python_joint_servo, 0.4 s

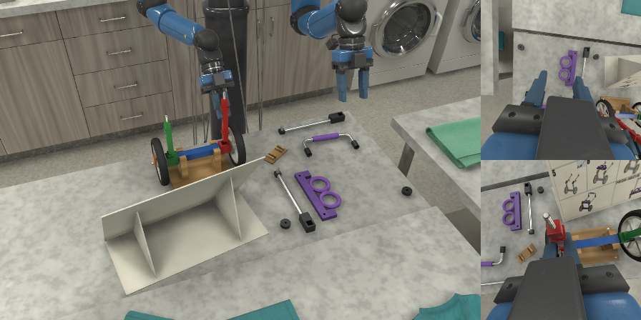R joints -33 -19 115 -16 -54 23, 434 -49 209, 68 17 -71, 24 -97 0, 15. L joints 9 12 115 0 -102 1, 558 290 340, 42 6 -91, 17 -99 1, 50. Torso joints 841. Base. Camera 1556 -111 1062, -73 7 -68, 10 100 0
right.servo_j([-0.569, -0.325, 2.005, -0.282, -0.943, 0.399])
right.gripper.move(0.015)
left.servo_j([0.157, 0.217, 2.007, 0.009, -1.786, 0.017])
left.gripper.move(0.050)
torso.move(0.841)
base.move(0.000, 0.000, 0.000)

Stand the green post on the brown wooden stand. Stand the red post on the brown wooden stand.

right.servo_j([-0.568, -0.326, 1.992, -0.284, -0.929, 0.403])
right.gripper.move(0.007)
